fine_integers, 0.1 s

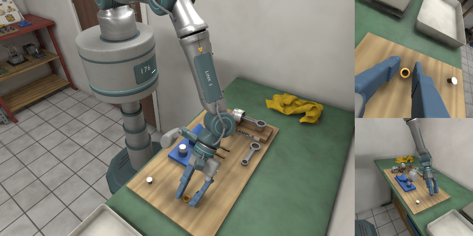R 582 -374 44, -12 -66 -74, -99 4 13, 31. Camera 802 -681 675, -44 62 -65, 83 55 -4
58233,-37438,4386,17684,-17453,5321,3122

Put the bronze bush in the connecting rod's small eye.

58422,-37410,3614,17698,-17451,5335,3122
